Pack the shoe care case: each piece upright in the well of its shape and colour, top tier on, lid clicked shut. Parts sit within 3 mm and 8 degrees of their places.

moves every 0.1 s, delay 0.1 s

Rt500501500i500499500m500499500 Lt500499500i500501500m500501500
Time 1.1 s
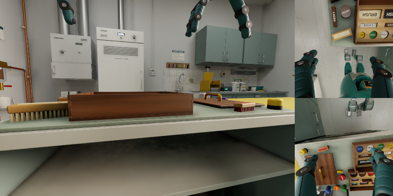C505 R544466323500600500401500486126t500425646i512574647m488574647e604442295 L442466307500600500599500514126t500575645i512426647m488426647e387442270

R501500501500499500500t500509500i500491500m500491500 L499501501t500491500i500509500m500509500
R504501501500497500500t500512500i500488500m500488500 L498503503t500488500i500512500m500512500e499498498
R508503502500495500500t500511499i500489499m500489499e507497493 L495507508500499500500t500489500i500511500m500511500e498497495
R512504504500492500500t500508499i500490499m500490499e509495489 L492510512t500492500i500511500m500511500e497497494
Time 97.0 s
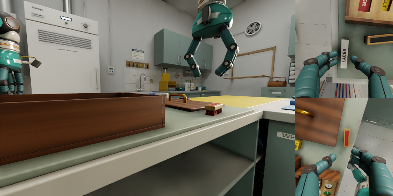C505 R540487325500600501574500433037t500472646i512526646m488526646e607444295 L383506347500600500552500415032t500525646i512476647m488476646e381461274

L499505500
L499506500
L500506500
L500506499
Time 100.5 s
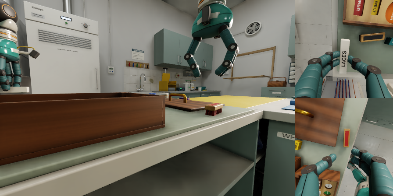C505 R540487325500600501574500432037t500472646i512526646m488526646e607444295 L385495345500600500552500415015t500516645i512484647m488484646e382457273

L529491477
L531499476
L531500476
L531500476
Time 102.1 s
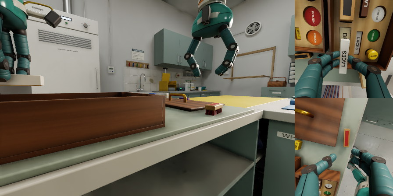C505 R540487325500600501574500433037t500472646i512526646m488526646e607444295 L440492300499600500552500415015t500516645i512484647m488484646e377450264

L524514481
L515526489
L507529495500500499500e499509502
L502524498e497507499
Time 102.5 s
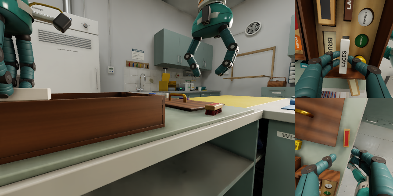C505 R539487325500600500574500433037t500472646i512526646m488526646e606444295 L447501294499600500553500415015t500516645i512484647m488484646e378453268

L500516500
L500510500
L500506500
hold
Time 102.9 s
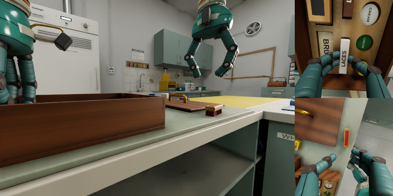C505 R540488325500600501574500433037t500472646i512526646m488526646e607444295 L448507294500600500553500415015t500516645i512484647m488484646e378456268

hold
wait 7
L501500499
L501501499
L501502500
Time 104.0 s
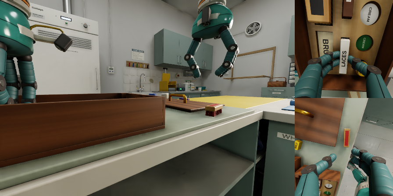C505 R540488325500600501574500433037t500472646i512526646m488526646e607444295 L448507293500600500553500415015t500516645i512484647m488484646e378456268

L500503500
L500503500
L500503500
L500503500
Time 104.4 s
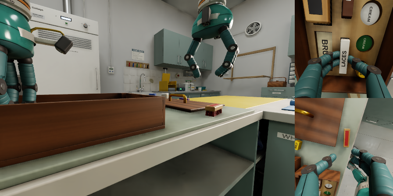C505 R540488325500600501574500433037t500472646i512526646m488526646e607444295 L448509293500600500553500415015t500516645i512484647m488484646e378456268

L500503500
L500503500
L499503500
hold
